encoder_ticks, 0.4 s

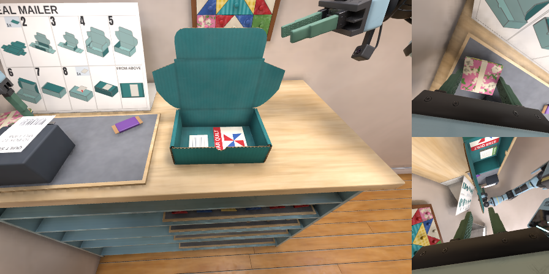R joints 130 49 -71 74 149 -76 124, 595 -194 1092, 0 95 -32, -100 2 5, 36. L joints 147 56 -107 65 -80 96 -154, 591 500 906, 0 1 -100, 32 -95 -1, 74. Torso joints 275. Base. Head -3 46. Camera 234 -4 1176, 70 -4 -72, -5 -100 0
3530,2601,1241,2885,3743,1181,3456,36,3717,2682,825,2784,1141,3138,298,74,275,0,0,2048,2015,2570

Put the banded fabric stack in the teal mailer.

3530,2601,1242,2884,3744,1181,3455,36,3745,2656,842,2758,1144,3185,300,71,275,0,0,2048,2015,2569
